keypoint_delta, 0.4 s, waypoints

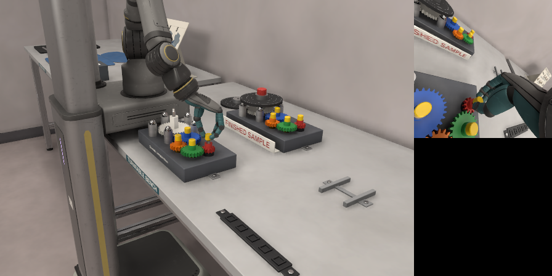R 5 361 864, 0 100 0, 100 0 -8, 9, tips 13 27 104, 18 49 105, 3 48 105. Base. Camera 457, 0 40 92, 100 0 0

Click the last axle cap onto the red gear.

R501504500509500500490500502t501511497i499492497m501497499
